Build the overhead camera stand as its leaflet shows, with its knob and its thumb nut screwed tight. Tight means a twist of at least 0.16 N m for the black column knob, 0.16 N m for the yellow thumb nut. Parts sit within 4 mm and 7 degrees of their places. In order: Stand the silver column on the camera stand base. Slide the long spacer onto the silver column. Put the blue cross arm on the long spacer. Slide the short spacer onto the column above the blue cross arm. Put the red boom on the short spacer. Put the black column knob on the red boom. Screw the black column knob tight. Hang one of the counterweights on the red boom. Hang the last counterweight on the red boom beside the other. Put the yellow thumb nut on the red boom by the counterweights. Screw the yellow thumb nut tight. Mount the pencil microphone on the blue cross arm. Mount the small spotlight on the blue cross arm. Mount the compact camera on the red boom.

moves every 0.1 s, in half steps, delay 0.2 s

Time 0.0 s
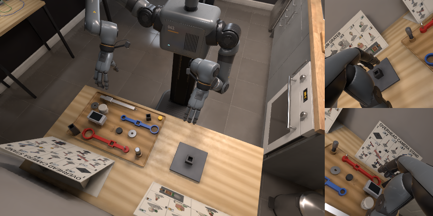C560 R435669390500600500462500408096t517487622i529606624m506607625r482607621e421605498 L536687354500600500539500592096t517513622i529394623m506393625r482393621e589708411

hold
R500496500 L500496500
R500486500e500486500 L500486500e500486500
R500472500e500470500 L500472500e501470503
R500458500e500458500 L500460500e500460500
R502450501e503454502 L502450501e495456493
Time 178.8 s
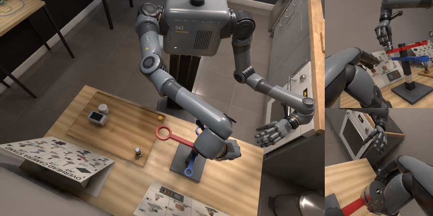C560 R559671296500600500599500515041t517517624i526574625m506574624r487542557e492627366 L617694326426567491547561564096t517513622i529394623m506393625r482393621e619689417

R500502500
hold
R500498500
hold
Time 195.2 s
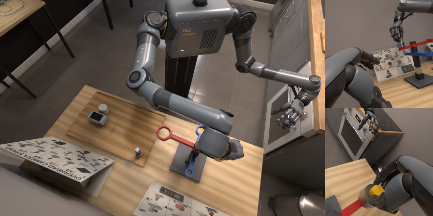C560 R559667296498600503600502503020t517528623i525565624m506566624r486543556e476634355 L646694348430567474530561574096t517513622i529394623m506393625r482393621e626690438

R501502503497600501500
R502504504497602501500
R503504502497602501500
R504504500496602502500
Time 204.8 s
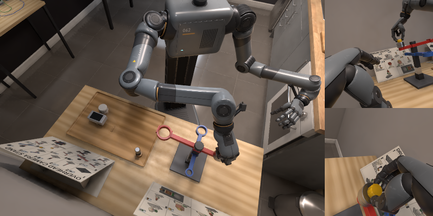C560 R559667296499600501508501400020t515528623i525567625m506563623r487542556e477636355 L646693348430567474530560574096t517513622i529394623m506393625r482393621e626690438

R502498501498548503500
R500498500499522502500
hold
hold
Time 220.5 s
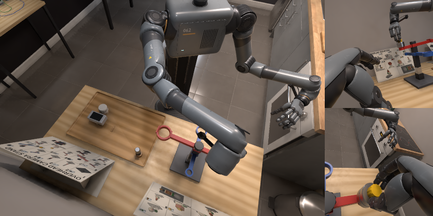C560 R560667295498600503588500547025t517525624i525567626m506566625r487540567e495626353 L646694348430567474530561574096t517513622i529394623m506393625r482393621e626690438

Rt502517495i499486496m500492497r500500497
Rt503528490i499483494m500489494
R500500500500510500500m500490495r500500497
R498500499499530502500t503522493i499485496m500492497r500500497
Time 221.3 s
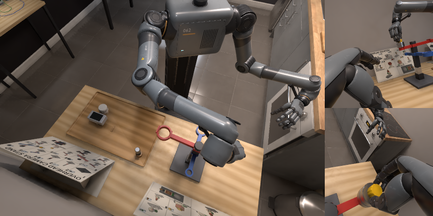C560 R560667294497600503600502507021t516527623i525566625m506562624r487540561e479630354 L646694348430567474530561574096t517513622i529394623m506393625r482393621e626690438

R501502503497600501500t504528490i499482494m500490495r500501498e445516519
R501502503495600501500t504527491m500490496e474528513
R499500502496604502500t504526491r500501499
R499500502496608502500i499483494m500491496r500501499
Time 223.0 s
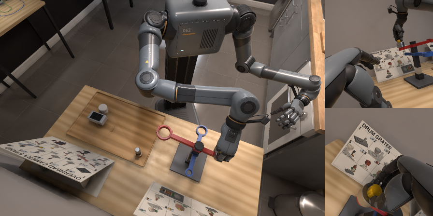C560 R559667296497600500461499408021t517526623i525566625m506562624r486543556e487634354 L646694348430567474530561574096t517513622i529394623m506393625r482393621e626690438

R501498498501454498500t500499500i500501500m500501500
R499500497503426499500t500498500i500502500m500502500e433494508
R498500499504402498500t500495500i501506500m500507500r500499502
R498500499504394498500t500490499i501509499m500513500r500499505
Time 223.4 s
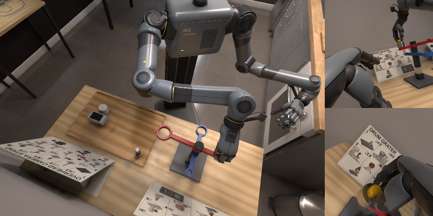C560 R559667296498600500485500401025t517524624i525568625m506564624r486543556e478633354 L646694348430567474530561574096t517513622i529394623m506393625r482393621e626690438

R499500497504392498500t500493499m500511500r500498506
R499500497504394498500t500497500r500498506
R501500498505394496500i500501500r500499505
R501500498505396496500
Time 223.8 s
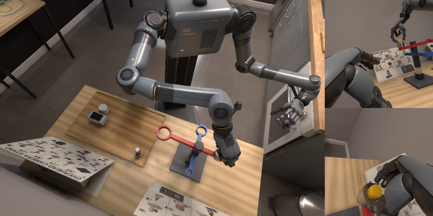C560 R559667295497600501567503426044t516516623i526577624m506577624r487540563e466633357 L646693348430567474530561574096t517513622i529394623m506393625r482393621e626690438

R503498499505396496500t500501500r500500502
R503500499504396498500m500500501
R503502499504394498500r500500501
R504500500504410498500
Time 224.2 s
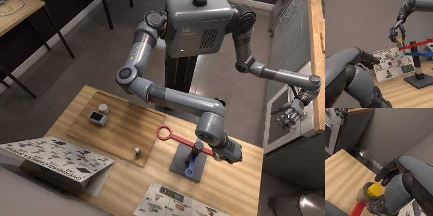C560 R559667295498600502599503485044t517516623i526577625m506577624r487540566e475631355 L646693348430567474530560574096t517513622i529394623m506393625r482393621e626690438

R505500503504432498500t500502500i500498500m500498500
R502500504502460501500t500507500i499493500m500493500
Rt500512500i499488500m500487500
Rt500511500i499488500m500488500
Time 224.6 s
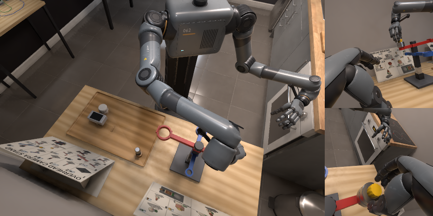C560 R560667295498600503590500544042t517518623i526576625m506576625r487540567e494626353 L646694348430567474530560574096t517513622i529394623m506393625r482393621e626690438

R497500501500500500500t500509500i500495500m500494500
Rt501501499i500498499m500499499
Rt502512496i499492497m500495497r500500498
Rt503522493i499487496m500490495r500500497
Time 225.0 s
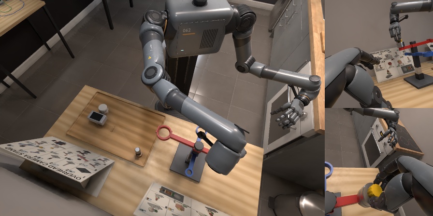C560 R560667295498600503589501546023t516526624i525568625m506565625r487540567e494626353 L646694348430567474530560574096t517513622i529394623m506393625r482393621e626690438

R500500500500502500500t503527491i499485496m500489495r500500497
R498498499500518500500t503525491m500490496r500500497
R498500499499540502500t502518495i499488497m500493498r500500497e436514502
R496500500497568501500m500494498r500500497
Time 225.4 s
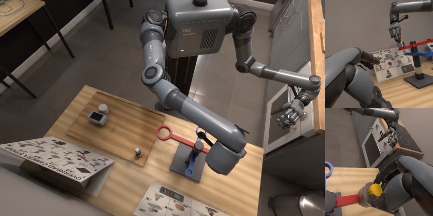C560 R560667295497600503591501541020t516528623i525567625m506562623r487540563e492627353 L646694348430567474530561574096t517513622i529394623m506393625r482393621e626690438

R496498500497592501500t503519494i499487496m500493497r500500497
R496498502497602501500t504522493i499485496m500492497r500500497
R498500503497602501500t505525491i499484495m500490496
R500500504497602501500t505526491r500501498e459520515
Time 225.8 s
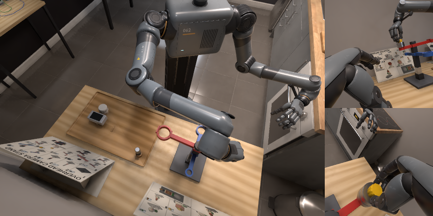C560 R559667294497600503599503489020t515528623i525567625m506562624r487540560e471631355 L646694348430567474530561574096t517513622i529394623m506393625r482393621e626690438

R501500503496604502500i499484495
R502500501495596501500r500501499
R500500500495584501500r500501499
R500500500497568501500
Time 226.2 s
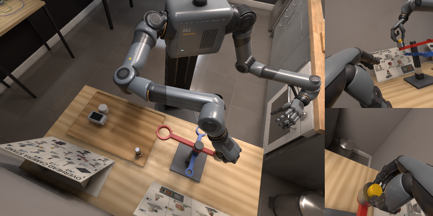C560 R559667295498600502564503424020t515528623i525566625m506562624r487541557e467634357 L646694348430567474530561574096t517513622i529394623m506393625r482393621e626690438

R501500498499552502500
R501500498499544502500
R501500498499542502500
R500500500499542502500e533494491
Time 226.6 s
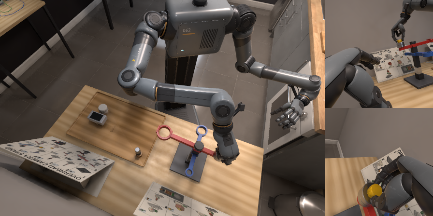C560 R559667295499600501523501403020t515528623i525566625m506562624r487542557e472635356 L646694348430567474530560574096t517513622i529394623m506393625r482393621e626690438

R500500500501542503500e534482489
R502500501501542503500 L502500501
R502498501499542502500
R500498500499542502500 L500500500
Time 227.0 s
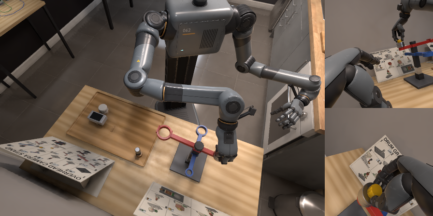C560 R559667296499600500492500400020t515528623i525566625m506562624r487542557e479633354 L646694348430567474530560574096t517513622i529394623m506393625r482393621e626690438

R500498500499542502500t507526490r500501500
R500500500501530503500
R500500500501514503500
hold
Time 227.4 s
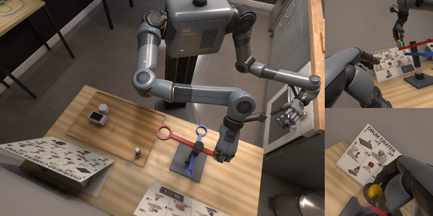C560 R559667296498600500461499408019t514528623i525566625m506562624r486543557e486634354 L646694348430567474530560574096t517513622i529394623m506393625r482393621e626690438

hold
R500496500t505517495i499489497m500494498
R501494498500498500500t501504499i500497499m500498499
R501496498500486500500t500499500i500501500m500501500
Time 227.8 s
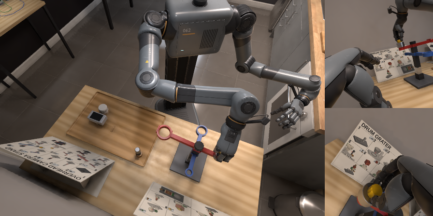C560 R559667296497600500460499408020t514528623i525566625m506562624r486543557e487634354 L646694348430567474530560574096t517513622i529394623m506393625r482393621e626690438

R502496501501472498500t500499500i500502500m500502500
R502498501503454499500t501499500i500502500m500502500e457492503
R500500500503442499500t500499500i500502500m500502500
R498502499501448498500t501494500i501506500m500508500r500499502
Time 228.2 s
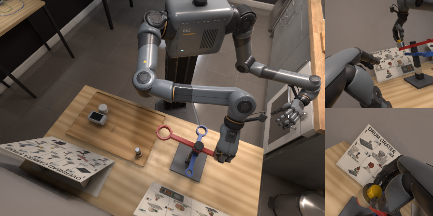C560 R559667295497600500486500401026t514525623i525568625m506565624r486543557e481633354 L646694348430567474530561574096t517513622i529394623m506393625r482393621e626690438

R497504501501462498500t502500501i500496500m500501501r500497510
R498502499501480498500t502500501m500501501
R500500500t502501500m500501500
Rt501503499i500498499m500498499
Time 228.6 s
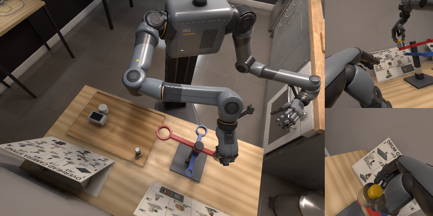C560 R559667295498600500509500400028t516523624i525567625m506568625r487540565e474633355 L646694348430567474530561574096t517513622i529394623m506393625r482393621e626690438

R499500502500500500500t501513497i500494498m500493498r500501499
Rt502522494i499490497m500489496r500500497
R500500500500502500500t503525493i499487496m500489496
R500500500500514500500i499486496r500500497
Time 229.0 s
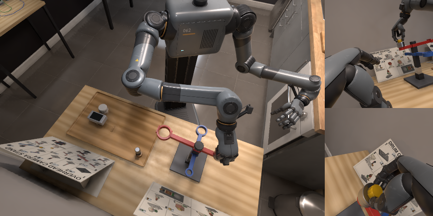C560 R559667295498600500509501400021t516527623i525566625m506563623r487540564e474633355 L646694348430567474530561574096t517513622i529394623m506393625r482393621e626690438

R500498500499526502500t503520494i499487496m500493497r500500497
R500498500499530502500t503518495i499488497m500494498r500500497
R502498501499532502500t505521494i499487496m500493497r500500497
R500498500499532502500t507524492i499486495m500491496r500500497
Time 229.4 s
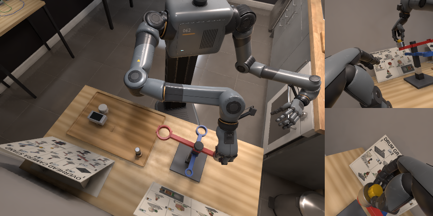C560 R559667295498600500494500400021t513527623i525566625m506564623r487540561e477634355 L646694348430567474530560574096t517513622i529394623m506393625r482393621e626690438

R499500502500532500500t508526491i499485495m500489495
R499498502498532499500t509526491r500501498e528494495
R502498501497530501500
R502500501499518502500t510526491r500501499
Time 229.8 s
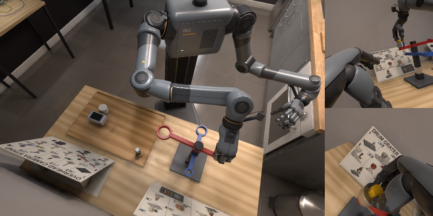C560 R559667295498600500468499405020t512528623i525565624m506564623r487541558e483633354 L646694348430567474530560574096t517513622i529394623m506393625r482393621e626690438

hold
Rr500501499
R499498502500502500500
Rt508520494i499489497m500491497
Rt503507499i500496499m500497499
R500496500500498500500t500499500i500501500m500501500r500499501
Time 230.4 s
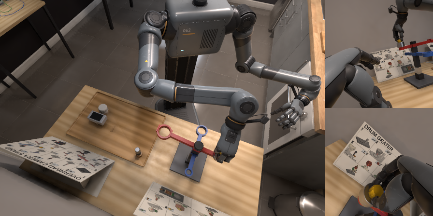C560 R559667296498600500464499407021t512528623i525565624m506564624r487542557e486633354 L646694348430567474530560574096t517513622i529394623m506393625r482393621e626690438

R500496500500476500500t500499500i500501500
R500500500501452498500t500499500i500502500m500501500
R498500499503440499500t500499500i500502500m500502500
R497502498503440499500t505502500i500497500m500501500r500499509
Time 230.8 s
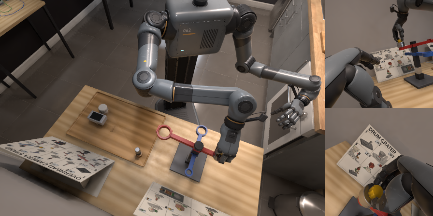C560 R560667295498600500481500402025t512525623i525567625m506566624r487541557e481633354 L646694348430567474530561574096t517513622i529394623m506393625r482393621e626690438

R498502499501462498500i500495500
Rt503501500i500498500m500501500
Rt501511498i500496499m500496499r500500501
Rt501522494i499491497m500491497r500500497
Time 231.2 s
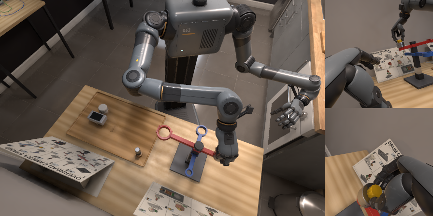C560 R559667295498600500510500400026t516525623i525566625m506567624r487540566e474634355 L646694348430567474530561574096t517513622i529394623m506393625r482393621e626690438

Rt503530490i499487495m500488495
R498500499500502500500t503527490i499486495m500491496r500500497
R498500499500514500500t504527490i499484495m500490496r500500497e509492496
R501500498500526500500
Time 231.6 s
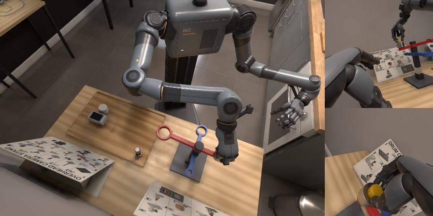C560 R559667295498600501508501400020t515529623i525567624m506564623r487540562e474634355 L646694348430567474530561574096t517513622i529394623m506393625r482393621e626690438

R502500501500530500500t504526491r500500497
R502500501499530502500t505523493i499486496m500491497
R502500501499532502500t506525492i499486496m500490497r500501497
R501500503499532502500t508526491i499485496m500489496
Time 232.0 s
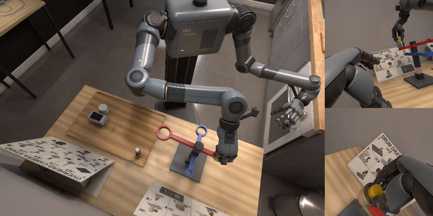C560 R559667295498600500488500401020t511529623i525566624m506564623r487540559e479633354 L646694348430567474530561574096t517513622i529394623m506393625r482393621e626690438

R499500502497532501500
R499500502498530499500t511526491r500501499
R499500502500518500500
hold
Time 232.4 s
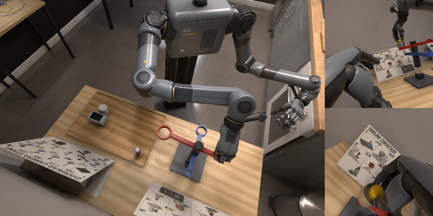C560 R559667296498600500466499406019t508530622i525565625m506564624r487541557e485634354 L646694348430567474530560574096t517513622i529394623m506393625r482393621e626690438

Rt513525491r500501499
hold
Rt510519495i499490497m500491497
Rt503507499i500496499m500497499
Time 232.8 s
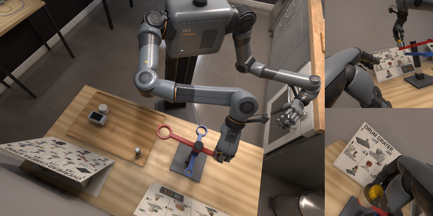C560 R559667296498600500464499407019t509529622i525565625m506564624r486543556e486634354 L646694348430567474530560574096t517513622i529394623m506393625r482393621e626690438

Rt499500500i500501500m500501500r500499501
Rt500499500
Rt500499500i500502500m500502500
R500500500500502500500t501498500i500502500m500502500
Rt502494500i501505500m500506500r500500501
Rt505492501i501508500m500507501r500499505
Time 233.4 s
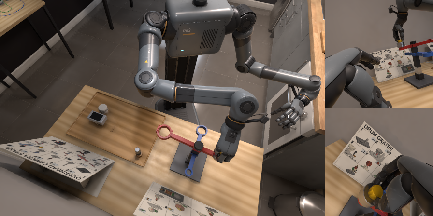C560 R559667296498600500463499407023t508527623i525568625m506566624r487542557e486634354 L646694348430567474530561574096t517513622i529394623m506393625r482393621e626690438

Rt506494501i500505500r500498506
Rt506497501r500499506
Rr500500505
Rt502500500
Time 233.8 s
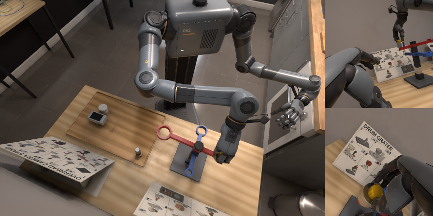C560 R559667296498600500463499407038t513520623i526574625m506573625r487540562e486634354 L646694348430567474530561574096t517513622i529394623m506393625r482393621e626690438

Rr500500502
Rt501500500
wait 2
R500500500500482500500
R500500500503464499500
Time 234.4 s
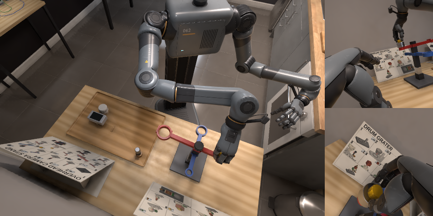C560 R559667296498600500463499407038t517519624i526574625m506574625r487540566e486634354 L646694348430567474530561574096t517513622i529394623m506393625r482393621e626690438

R497500501503456499500e456496505
R497498501501460498500t500503500i500497500m500497500
R498498499501474498500t500509500i499491500m500491500
Rt500507500i499493500m500494500
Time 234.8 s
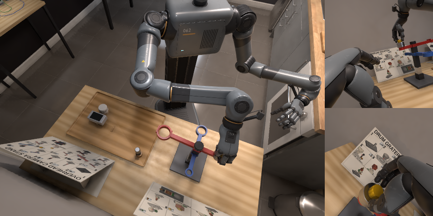C560 R559667296498600500491500400037t517520624i526574625m506573625r487540566e478633354 L646694348430567474530561574096t517513622i529394623m506393625r482393621e626690438

Rt501510498i500495499m500495498r500500499
Rt502522493i499489497m500490496r500500497
Rt504534486i499483494m500485493
R500500500498502499500t505535485i498481493m500485493r500500497
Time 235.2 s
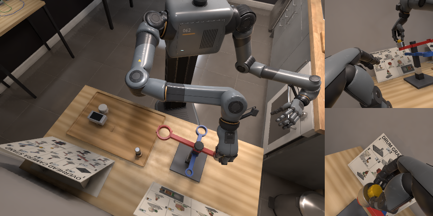C560 R559667296498600501495501400022t516528623i525568625m506565623r487540565e477633355 L646694348430567474530561574096t517513622i529394623m506393625r482393621e626690438

R500500500498512499500t504529489i499483494m500488495r500500497
R500500500499524502500t504524492i499485496m500490497r500500497
R502500501499528502500r500500497
R502500501500530500500t506526490m500488495r500500497
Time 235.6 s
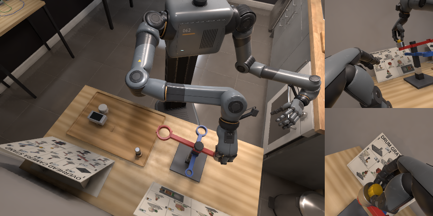C560 R559667296498600500486500401020t515529623i525567624m506564624r487540561e479634354 L646694348430567474530560574096t517513622i529394623m506393625r482393621e626690438

R500500500500530500500t507530488i499483494m500486494
R500500500499528502500t509533486i498481493m500484493r500501498e527494497
R500500500499518502500t511534485
Rt513534485m500483492r500501499
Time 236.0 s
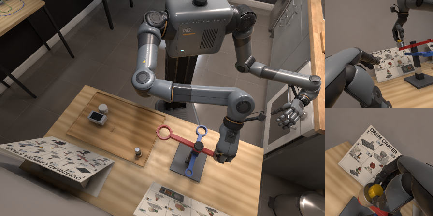C560 R559667296498600500468499405019t511529622i525566624m506565624r487540558e485633354 L646694348430567474530560574096t517513622i529394623m506393625r482393621e626690438

Rr500501499
hold
Rt511526491i499486496m500487495
Rt504509498i500495499m500496499
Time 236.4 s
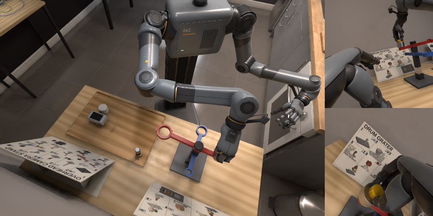C560 R559667296497600500464499407019t511530622i525566624m506565624r487542557e486633354 L646694348430567474530561574096t517513622i529394623m506393625r482393621e626690438

Rt500499500i500501500m500501500r500499501
Rt500499500i500501500m500501500
Rt500499500i500502500m500502500
Rt500499500i500502500m500502500
Rt502494500i501506500m500505500r500500501
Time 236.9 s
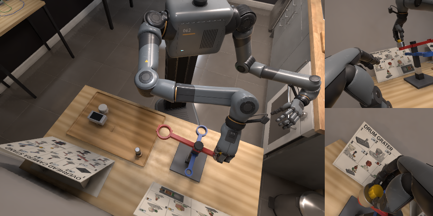C560 R559667296497600500463499407024t510527623i525568625m506566624r487541558e486633354 L646694348430567474530561574096t517513622i529394623m506393625r482393621e626690438

Rt505492500i501507500m500505500r500499505
Rt505495501i500504500r500499506
Rt504498501i500499500m500502500r500499506
R499498502t502498500i500501500m500504500r500500504
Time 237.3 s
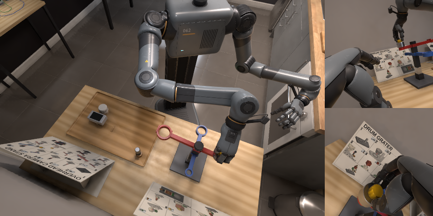C560 R559667296497600500463499407036t513521623i526574625m506571624r487540561e486633354 L646694348430567474530561574096t517513622i529394623m506393625r482393621e626690438

R499492502t501493500i501507500m500508500r500500503
R498482499
R492468493500498500500t501495500
R482460487500496500500
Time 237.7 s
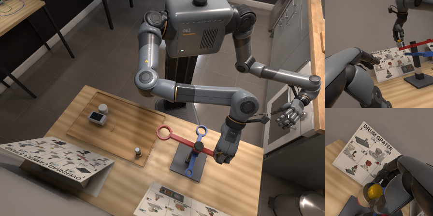C560 R559666296497600500463499407045t516516623i526578625m506578624r487540566e486632354 L646694348430567474530561574096t517513622i529394623m506393625r482393621e626690438

R461464480501490498500
R438476471501486498500t500501500i500499500m500499500
R416494470500482500500e421496512
R401514475500480500500e406504522
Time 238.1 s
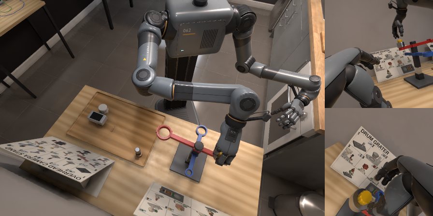C560 R551658291498600500469499405051t517513623i527580625m506580624r487540567e479630354 L646694348430567474530561574096t517513622i529394623m506393625r482393621e626690438

R397532487501480498500e400514533
R401542496501480498500e402516542
R403550504500478500500e404516551
R406552511500478500500e410512556
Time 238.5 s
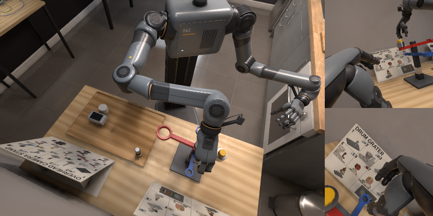C560 R533663288498600500482500402049t517514623i527580625m506579624r487540567e458632360 L646694348430567474530561574096t517513622i529394623m506393625r482393621e626690438

R408554516500480500500e413502563
R409554521501480498500
R412558525501478498500
R412558528501478498500
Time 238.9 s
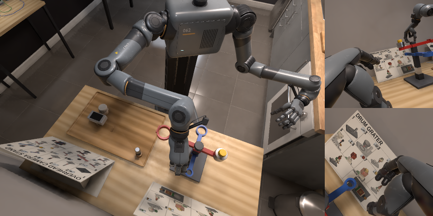C560 R510676291499600500501500400049t517514623i527580625m506579624r487540567e439633373 L646694348430567474530561574096t517513622i529394623m506393625r482393621e626690438

R416558530501480498500
R419556532500480500500
R423560537500480500500
R424562539501480498500
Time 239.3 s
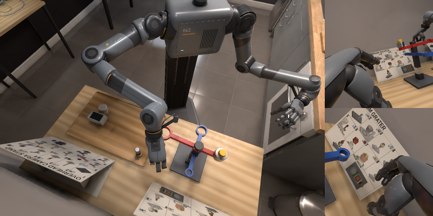C560 R493687296499600500515500401049t517514623i527580625m506579624r487540567e426629388 L646694348430567474530561574096t517513622i529394623m506393625r482393621e626690438

R428560549501478498500
R434556554500480500500
R444552553500484500500
R456546544503486499500
